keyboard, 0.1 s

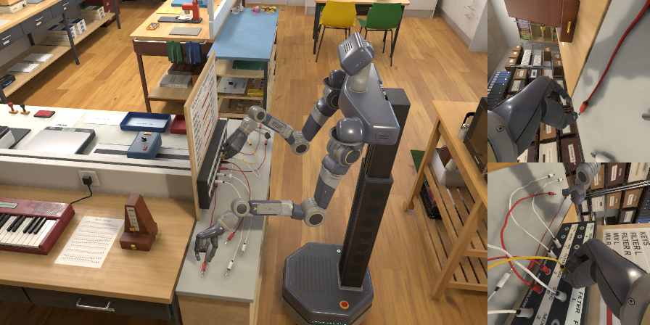R -84 1047 1413, -61 78 13, -21 0 -98, 1, tips 14 35 124, 16 58 126, 6 45 62, -10 43 56, -22 41 51. L -159 1176 935, -12 71 -70, 99 12 -5, 13, tips 15 -27 124, 15 -67 125, 6 -43 74, -10 -40 66, -21 -39 59. Base. Camera 1222, 0 61 79, 100 1 0

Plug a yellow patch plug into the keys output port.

R> x1 L> x1
